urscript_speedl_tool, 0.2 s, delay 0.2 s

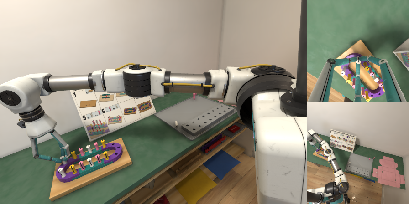R -408 403 402, 2 100 5, 67 -5 74, 7, tips 0 -9 199, 10 5 199, -8 5 199. Base. Camera 1271, -5 44 90, 99 11 0

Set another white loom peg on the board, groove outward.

speedl(in_tool([0.000, 0.000, 0.003, 0.00, 0.00, 0.00]), a=5)
rq_move(236)
set_thumb([0.000, -0.005, 0.000])
set_index([0.008, 0.005, 0.001])
set_middle([-0.010, 0.005, 0.001])
set_base([0.000, 0.000, 0.00])
